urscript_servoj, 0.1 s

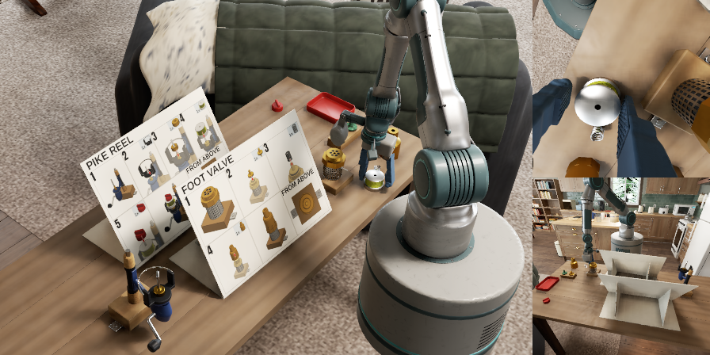R joints 34 46 125 19 8 17, 394 -229 31, 5 2 -100, 94 34 6, 63. Torso joints 263. Base. Camera -522 1134 1410, 52 -55 -66, -70 -71 3
servoj([0.5880, 0.8016, 2.1751, 0.3387, 0.1391, 0.2970])
rq_move(78)
set_torso([0.263])
set_base([0.000, 0.000, 0.0000])

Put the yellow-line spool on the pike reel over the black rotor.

servoj([0.5870, 0.8027, 2.1721, 0.3304, 0.1423, 0.3065])
rq_move(191)
